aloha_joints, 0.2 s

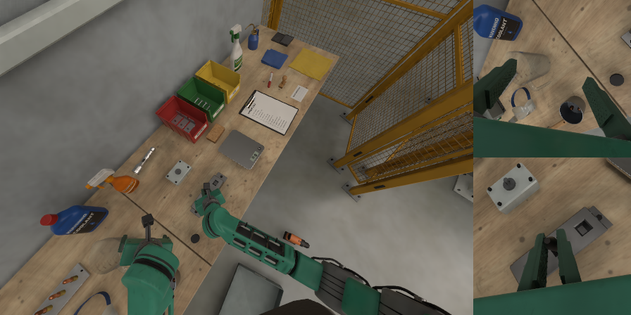R joints -47 -14 16 89 135 67 24, 420 85 991, 66 16 -73, 23 -97 0, 15. L joints -18 -55 38 129 103 125 -57, 280 283 1157, 30 47 -83, -29 -79 -55, 104. Torso joints 531. Base. Camera 253 -16 1728, 35 -11 -93, -29 -96 0
[-0.307, -0.961, 0.657, 2.251, 1.805, 2.174, -1.002, 1.00, -0.827, -0.238, 0.285, 1.551, 2.353, 1.170, 0.412, 0.14, 0.531, 0.000, 0.000, 0.000]

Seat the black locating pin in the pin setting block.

[-0.307, -0.961, 0.657, 2.251, 1.805, 2.174, -1.002, 1.00, -0.827, -0.232, 0.277, 1.537, 2.354, 1.152, 0.426, 0.01, 0.531, 0.000, 0.000, 0.000]
